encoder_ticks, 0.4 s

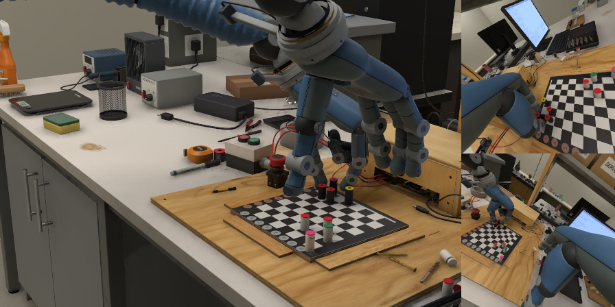R joints 153 3 -1 124 2 8 -5, 638 -283 217, 0 0 -100, 100 0 0, 154, tips 26 -17 196, 37 167 199, 7 168 200, -22 168 194. L joints 93 8 55 47 -43 -34 -30, 895 14 45, 0 0 -100, -65 76 0, 10, tips 26 -49 197, 29 -100 200, 11 -70 119, -18 -64 107. Torso joints 280. Camera -33 -989 583, 52 78 -34, 83 -55 0
3789,2080,2036,3457,2068,2142,1994,154,26,-17,196,37,167,199,7,168,200,-22,168,194,3111,2138,2673,2578,1556,1666,1702,10,26,-49,197,29,-100,200,11,-70,119,-18,-64,107,280

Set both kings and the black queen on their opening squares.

3788,2081,2036,3456,2068,2142,1994,154,26,-17,196,37,167,199,7,168,200,-22,168,194,3106,2138,2679,2571,1558,1660,1690,2,26,-53,197,30,-92,200,10,-70,119,-18,-64,106,280
